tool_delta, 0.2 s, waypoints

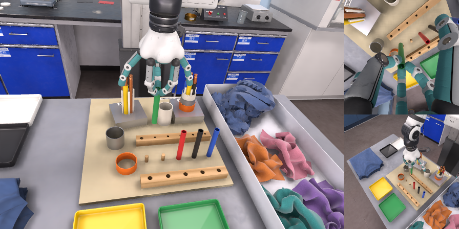R -1 305 473, 0 100 0, 18 0 -98, 11, tips 0 -13 146, 89 -29 145, 8 10 147, -8 11 146, -89 -29 145. Camera 548, 7 63 77, 99 -11 0

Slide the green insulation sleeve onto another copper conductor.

R477450458501500508489t500510494i500500500m495491495r505493496l500500500
